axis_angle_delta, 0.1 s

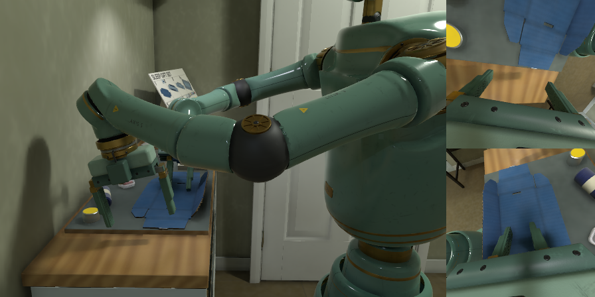R 521 -8 28, 1 66 -75, 100 -1 1, 36. L 571 200 53, -24 0 -97, -97 2 24, 110. Base. Camera 424 818 349, -1 -96 -26, -100 1 1

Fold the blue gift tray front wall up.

right position: -0.2 0.1 -0.8; rotation: -0.90 -0.06 0.43 1.2; gripper: 2.8
left position: 0.1 0.0 -0.1; rotation: 0.08 0.93 0.36 0.1
base: 0.0 0.0 0.0
